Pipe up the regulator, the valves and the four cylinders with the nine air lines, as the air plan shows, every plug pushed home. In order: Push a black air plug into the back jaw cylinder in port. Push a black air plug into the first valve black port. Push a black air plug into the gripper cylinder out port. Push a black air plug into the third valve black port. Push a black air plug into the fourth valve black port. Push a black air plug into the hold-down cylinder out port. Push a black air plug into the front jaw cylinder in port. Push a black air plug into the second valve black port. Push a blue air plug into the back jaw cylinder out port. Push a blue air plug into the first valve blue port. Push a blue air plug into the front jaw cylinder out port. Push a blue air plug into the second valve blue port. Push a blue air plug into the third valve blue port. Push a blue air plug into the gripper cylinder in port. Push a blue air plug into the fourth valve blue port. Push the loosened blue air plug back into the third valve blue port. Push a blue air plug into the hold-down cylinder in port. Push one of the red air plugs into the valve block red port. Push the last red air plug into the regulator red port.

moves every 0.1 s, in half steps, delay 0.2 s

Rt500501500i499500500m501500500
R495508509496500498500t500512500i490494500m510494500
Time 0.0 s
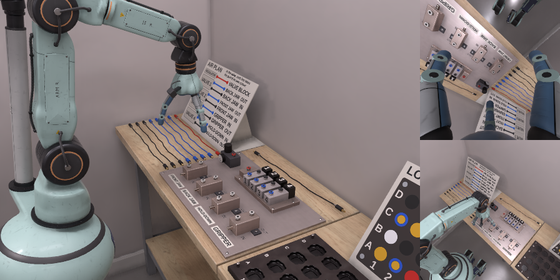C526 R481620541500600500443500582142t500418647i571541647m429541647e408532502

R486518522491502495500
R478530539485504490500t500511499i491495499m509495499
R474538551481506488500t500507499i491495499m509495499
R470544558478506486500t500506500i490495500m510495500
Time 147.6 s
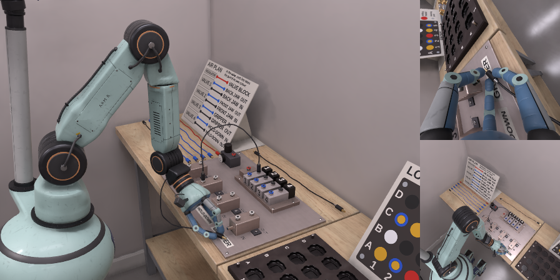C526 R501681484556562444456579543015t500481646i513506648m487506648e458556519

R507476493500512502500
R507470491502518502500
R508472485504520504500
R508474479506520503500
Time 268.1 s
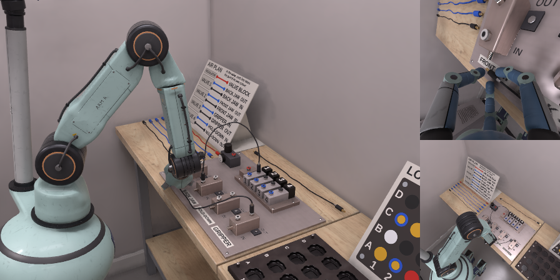C526 R467680553481566573516575436022t500481647i517510646m484510646e459554510

R504498504502490500500
R502502504502492500500
R502504504502494500500
hold
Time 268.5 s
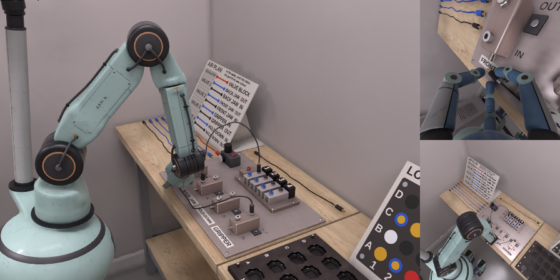C526 R468680554477565573520576438022t500481647i517509647m484510646e460555510

R500502500500498500500
hold
hold
hold
hold
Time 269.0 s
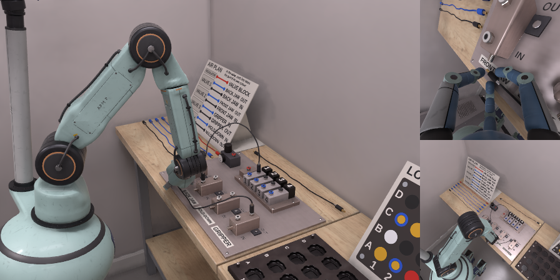C526 R468680554476565572521576439022t500481647i517509647m484510646e461556510

hold
R500502500
R500504500
hold
Rm500501501
Ri500502500
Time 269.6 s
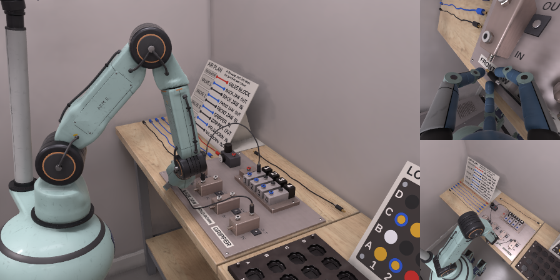C526 R468681554476565572521576439021t500481647i517508646m484508646e461556510

hold
Rm499502501
hold
R500502500i493497501m507497501
hold
Ri493498500m507498500
Ri497501500m504501500
Ri497502500m503502500
hold
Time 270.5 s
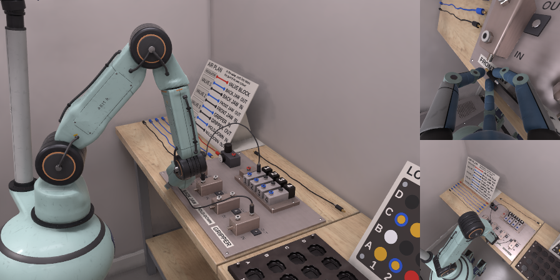C526 R468681554476565572521576439015t500481647i513506648m488506648e461556510

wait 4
R496490498
R492478497
R489468489494498499500i497500499m503500499
R488464481488496497500
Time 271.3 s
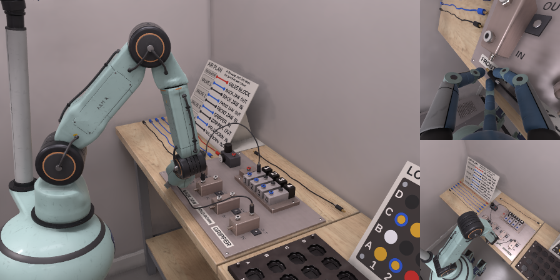C526 R467678553476565572521576439016t500481647i513508649m488508649e459554510

R489462473485494496500
R492462469487494495500
R497462470485494496500
R499460472483494494500
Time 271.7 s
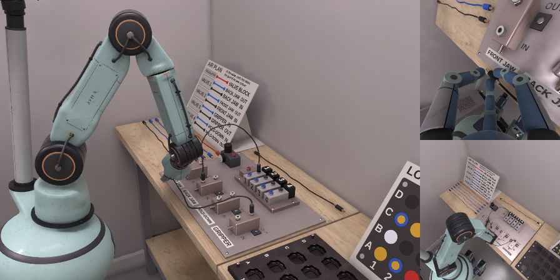C526 R465671548476572565525570433016t500481647i513508649m487508649e447545508

R499458474483492492500
R501456474483490492500
R505458473481490492500
R505458475481490492500
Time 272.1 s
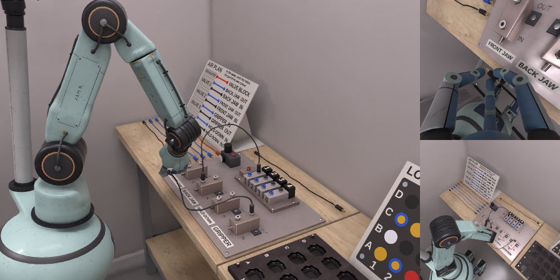C526 R465662541477581554533559426016t500481647i513508649m487508649e433538506

R507460475481490492500
R509462475481490492500
R513462474481490492500
R513464474481490492500
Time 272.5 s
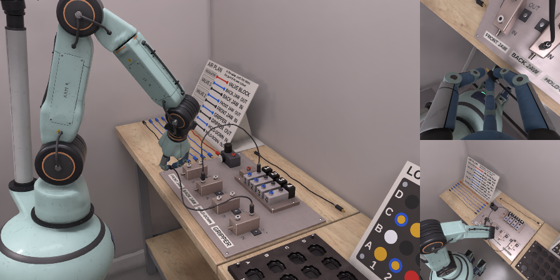C526 R466653535479589541542546422016t500481647i513508649m487508649e420534505

R515466476481490490500
R516468478481490488500
R520468480480490486500
R524470481482490486500
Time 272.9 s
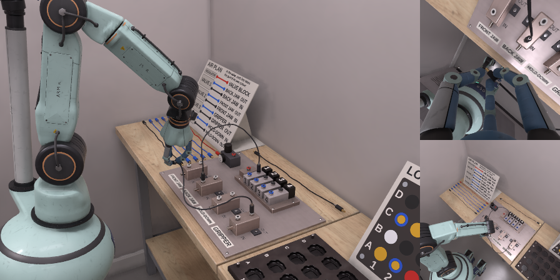C526 R470645529485596525552529419016t500481647i513508649m487507649e412533503

R526472481482490486500
R524474479480490486500
R526474481482490486500
R528476483482488486500
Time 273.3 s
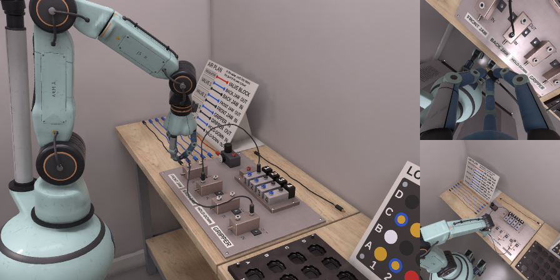C526 R475640525493599512559514421016t500481647i513508649m487507649e407532502

R530478484482488486500
R532482484482490486500
R532484484480490486500
R533488486480490486500
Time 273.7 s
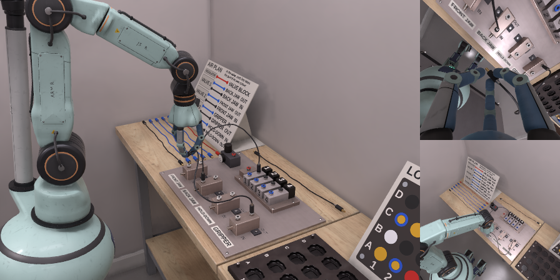C526 R482635521503600499566498425016t500481647i513508649m487507649e406532502

R535494486482490486500
R537498486484488486500
R539500486486488485500
R543502487488488485500
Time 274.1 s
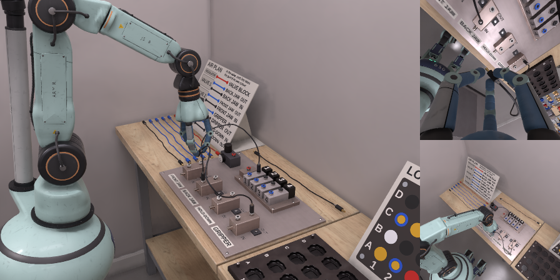C526 R490633517513598487571481432016t500481647i513508649m487507649e408532502

R545502489490488485500
R545502489490488487500
R545502489490488487500
R549504492490490487500
